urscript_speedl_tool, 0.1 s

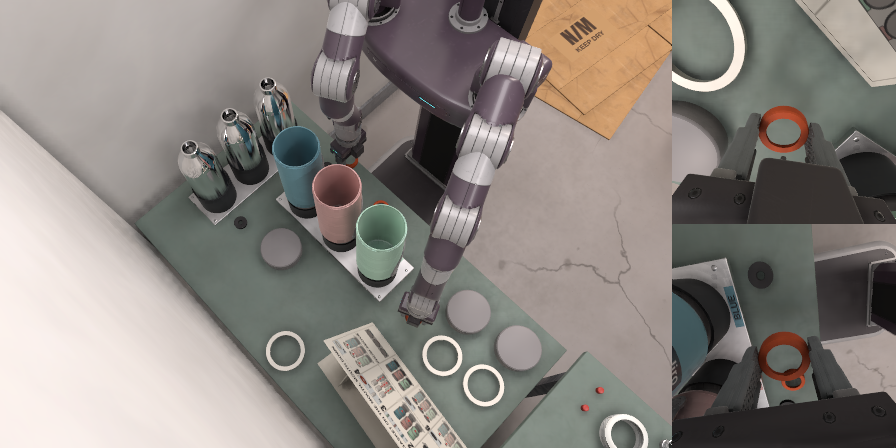R -18 1440 734, 0 100 0, 71 0 70, 50. L 157 1515 291, 0 100 0, -92 0 39, 50. Base. Camera 1574, -4 94 35, 100 4 0

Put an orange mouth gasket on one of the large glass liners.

speedl(in_tool([0.003, 0.001, -0.192, 0.00, 0.00, 0.00]), a=5) # right
rq_move(147) # right
speedl(in_tool([-0.004, -0.002, -0.077, 0.00, 0.00, 0.00]), a=5) # left
rq_move(147) # left
set_base([0.000, 0.000, 0.00])
